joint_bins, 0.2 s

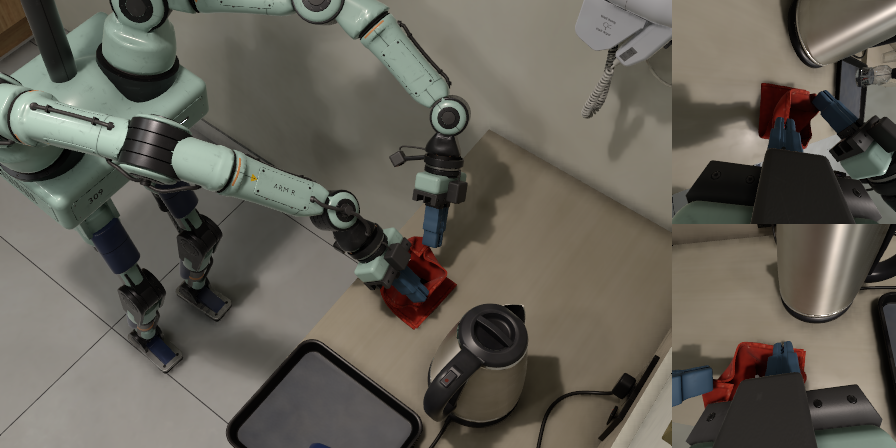R joints -18 76 7 58 -94 23 79, 653 101 810, 70 16 -69, 22 -97 0, 2. L joints 27 65 28 53 -2 48 -27, 614 202 822, 33 -58 -75, -18 -82 55, 3. Torso joints 339. Camera 932 -487 2010, -33 43 -84, 78 62 0

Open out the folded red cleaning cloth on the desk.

132 112 135 151 77 129 171 0 138 111 136 157 129 98 118 5 128
